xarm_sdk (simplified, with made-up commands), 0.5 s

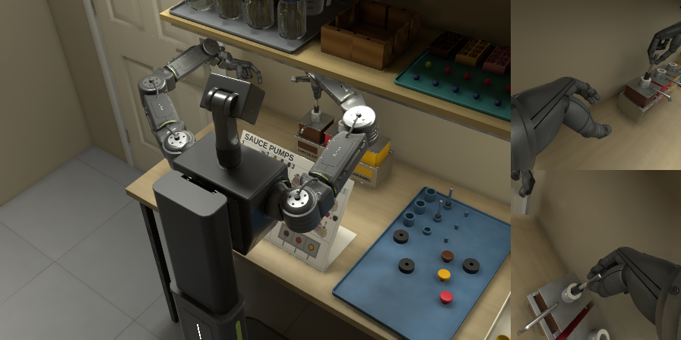R 624 106 260, 5 7 -100, 90 42 8, 0, tips 13 33 104, 20 47 106, 5 41 104, -8 36 48, -18 35 44. L 580 359 243, -16 -62 -76, -97 26 0, 49, tips 13 -8 104, 20 -70 106, 5 -70 106, -8 -34 55, -18 -33 50. Base. Camera -767 -805 1391, 56 50 -66, 62 -78 -6
right.set_servo_cartesian([623.8, 106.5, 260.0, 175.5, -2.5, 115.2])
right.set_gripper_position(0)
right.move_thumb(13.0, 32.7, 104.1)
right.move_index(19.9, 46.9, 105.6)
right.move_middle(5.2, 40.8, 104.4)
right.move_ring(-8.1, 35.6, 48.3)
right.move_little(-18.1, 35.0, 43.7)
left.set_servo_cartesian([580.3, 358.9, 243.0, -179.7, -40.1, -105.0])
left.set_gripper_position(516)
left.move_thumb(12.6, -8.4, 104.5)
left.move_index(20.3, -69.7, 105.7)
left.move_middle(5.3, -70.2, 105.5)
left.move_ring(-8.2, -33.9, 55.5)
left.move_little(-17.8, -32.6, 49.9)
base.move(0.0, 0.0, 0.0)

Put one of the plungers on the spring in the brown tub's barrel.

right.set_servo_cartesian([624.3, 107.2, 255.2, 175.5, -2.5, 115.2])
right.move_thumb(14.8, 39.9, 102.1)
right.move_index(18.5, 40.0, 103.2)
right.move_middle(5.3, 40.7, 104.3)
right.move_ring(-8.2, 35.3, 48.6)
right.move_little(-17.8, 34.5, 43.7)
left.set_servo_cartesian([580.2, 358.9, 243.0, -179.7, -40.0, -105.0])
left.set_gripper_position(515)
left.move_thumb(12.9, -7.7, 104.5)
left.move_index(20.3, -69.5, 105.7)
left.move_middle(5.2, -70.3, 105.5)
left.move_little(-17.5, -32.5, 49.8)
base.move(-0.1, 0.0, 0.0)
